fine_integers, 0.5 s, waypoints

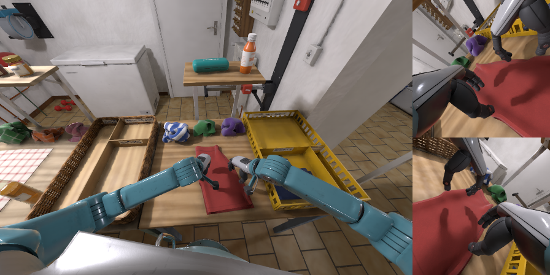R 418 -76 59, -2 3 -100, 80 60 0, 50, tips 15 14 124, 21 79 125, 5 80 125. L 410 59 60, 1 -4 -100, -99 11 -1, 50, tips 15 -14 124, 21 -80 125, 4 -80 125. Base. Head 9 49. Camera 128 12 612, 65 10 -75, 15 -99 0
41790,-7587,5891,-13936,-27818,-248,5023,1515,1437,12424,2111,7937,12518,453,7982,12519,40984,5932,5969,20848,-23255,496,5011,1535,-1445,12408,2112,-7952,12518,415,-7960,12522,0,0,0,1487,8489

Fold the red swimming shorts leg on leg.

42531,-6675,3929,-15387,-27187,-502,5009,1505,1447,12424,2112,7992,12494,451,7987,12514,39448,4770,3892,22261,-22044,613,4998,1527,-1463,12407,2115,-7932,12517,411,-7976,12517,-28,-15,2,1459,8481
